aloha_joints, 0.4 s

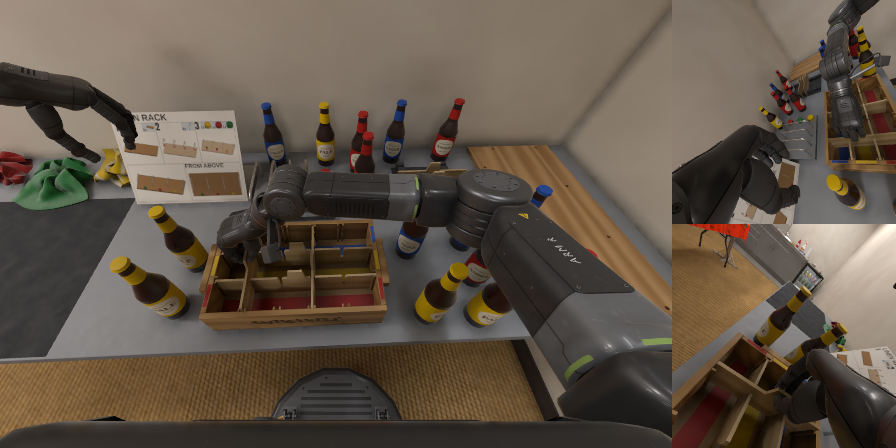R joints 75 3 -90 88 78 -47 -9, 364 199 918, 2 7 -100, -2 100 7, 0, tips 15 39 124, 21 53 125, 4 54 125, -12 49 122, -28 51 109. L joints 94 77 -72 91 118 -78 -39, 443 381 1144, 5 -7 -100, -57 82 -9, 40, tips 15 -19 125, 21 -74 125, 4 -74 126, -13 -75 122, -28 -76 110. Torso joints 331. Base. Head 0 52. Camera 75 4 1415, 61 0 -79, 0 -100 0
[1.644, 1.342, -1.262, 1.592, 2.055, -1.361, -0.672, 0.42, 0.015, -0.019, 0.125, 0.021, -0.074, 0.125, 0.004, -0.074, 0.126, -0.013, -0.075, 0.122, -0.028, -0.076, 0.110, 1.304, 0.056, -1.573, 1.532, 1.364, -0.825, -0.153, 0.00, 0.015, 0.039, 0.124, 0.021, 0.053, 0.125, 0.004, 0.054, 0.125, -0.012, 0.049, 0.122, -0.028, 0.051, 0.109, 0.331, 0.000, 0.000, 0.000, 0.001, 0.900]

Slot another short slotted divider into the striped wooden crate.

[1.644, 1.342, -1.262, 1.592, 2.055, -1.361, -0.672, 0.42, 0.015, -0.020, 0.125, 0.021, -0.074, 0.125, 0.004, -0.074, 0.126, -0.013, -0.075, 0.122, -0.028, -0.076, 0.110, 1.280, 0.053, -1.585, 1.515, 1.349, -0.807, -0.167, 0.00, 0.017, 0.051, 0.120, 0.021, 0.045, 0.122, 0.005, 0.050, 0.122, -0.012, 0.049, 0.122, -0.028, 0.051, 0.109, 0.331, 0.000, 0.000, 0.000, -0.002, 0.900]
